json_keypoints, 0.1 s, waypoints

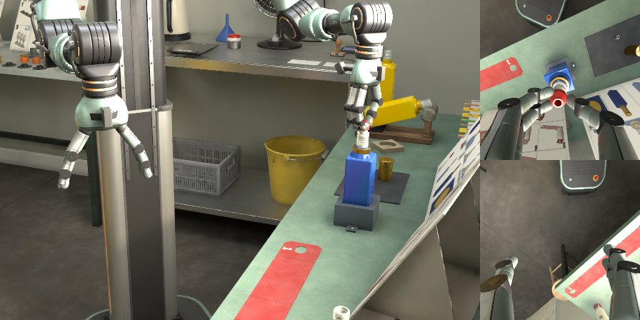R 544 -238 254, 0 0 -100, 0 100 0, 126, tips 0 -75 146, 12 74 147, -12 74 147. L 453 383 248, 4 -1 -100, -34 94 -3, 18, tips 0 17 144, 12 -17 146, -12 -18 146. Base. Camera 1629 -481 690, -85 40 -35, 42 91 1
{"right": {"points": [544.2, -237.3, 373.7, 544.0, -310.6, 253.8, 544.1, -164.5, 253.5], "thumb": [0.0, -74.9, 145.6], "index": [11.5, 73.6, 146.7], "middle": [-11.5, 73.6, 146.7]}, "left": {"points": [448.6, 384.6, 367.9, 446.6, 400.8, 247.5, 459.7, 365.3, 248.5], "thumb": [0.0, 17.5, 144.5], "index": [11.5, -17.4, 145.7], "middle": [-11.5, -17.5, 146.2]}, "base": [0.0, 0.0, 0.000]}

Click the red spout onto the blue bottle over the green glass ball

{"right": {"points": [544.7, -237.9, 373.2, 544.5, -311.0, 253.3, 544.6, -164.9, 253.2]}, "left": {"points": [449.5, 383.8, 362.7, 450.0, 393.4, 242.5, 458.1, 371.2, 243.1], "thumb": [0.0, 10.3, 142.1], "index": [11.5, -12.8, 144.6], "middle": [-11.5, -10.9, 144.2]}, "base": [1.0, -0.3, -0.001]}
